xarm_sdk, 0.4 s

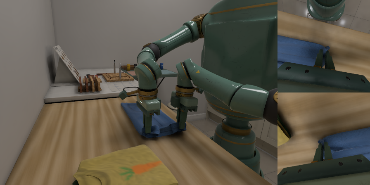R 484 -7 37, -2 1 -100, -10 -99 -1, 6. L 349 12 36, 4 0 -100, 10 100 1, 9. Base. Camera 755 503 347, -40 -87 -29, -91 41 2
right.set_servo_cartesian([483.9, -7.5, 36.6, -179.4, 0.9, -5.7])
right.set_gripper_position(49)
left.set_servo_cartesian([348.8, 11.7, 36.2, 179.6, 2.3, 174.3])
left.set_gripper_position(66)
base.move(0.0, 0.0, 0.0)

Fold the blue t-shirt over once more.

right.set_servo_cartesian([482.4, -26.3, 76.6, -177.4, 1.2, -5.7])
right.set_gripper_position(48)
left.set_servo_cartesian([346.1, -5.3, 75.2, 177.5, 2.1, 174.2])
left.set_gripper_position(49)
base.move(-0.1, 0.2, 0.0)
